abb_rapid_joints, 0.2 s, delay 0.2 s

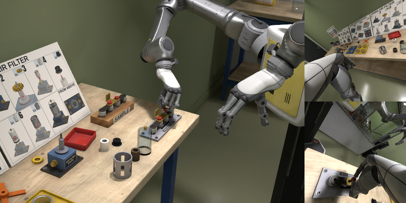R joints 92 83 -113 121 -47 27 90, 468 -189 64, 29 7 -96, -24 97 0, 4, tips 17 36 122, 19 65 123, 7 47 73, -11 45 65. L joints 57 87 -18 122 -95 93 -131, 479 304 276, 0 0 -100, -100 0 0, 104, tips 9 10 133, 25 -112 135, 6 -113 135, -11 -113 131. Torso joints 705. Base. Camera 1016 1026 745, -34 -83 -44, -94 35 6
T_ROB_R: MoveAbsJ [91.7,82.6,-113.0,121.5,-47.2,27.5,89.8], vmax, fine, tool0;
T_ROB_R: g_MoveTo 3.9;
T_ROB_R: Set_thumb [17.3,35.7,121.9];
T_ROB_R: Set_index [18.5,64.8,123.4];
T_ROB_R: Set_middle [7.3,46.8,72.9];
T_ROB_R: Set_ring [-10.6,44.6,65.0];
T_ROB_L: MoveAbsJ [56.8,87.1,-18.4,122.4,-94.9,92.6,-130.8], vmax, fine, tool0;
T_ROB_L: g_MoveTo 103.7;
T_ROB_L: Set_thumb [8.8,9.9,133.1];
T_ROB_L: Set_index [24.9,-112.5,134.8];
T_ROB_L: Set_middle [6.5,-112.6,135.3];
T_ROB_L: Set_ring [-11.4,-113.2,131.3];
Set_torso [704.7];
Set_base [0.0,0.0,0.0];

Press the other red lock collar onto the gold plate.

T_ROB_R: MoveAbsJ [90.6,82.4,-112.9,121.1,-47.1,27.1,88.8], vmax, fine, tool0;
T_ROB_R: g_MoveTo 0.0;
T_ROB_R: Set_thumb [17.3,38.2,121.1];
T_ROB_R: Set_index [18.6,62.3,122.4];
T_ROB_R: Set_middle [7.3,47.3,72.8];
T_ROB_R: Set_ring [-10.6,44.6,65.1];
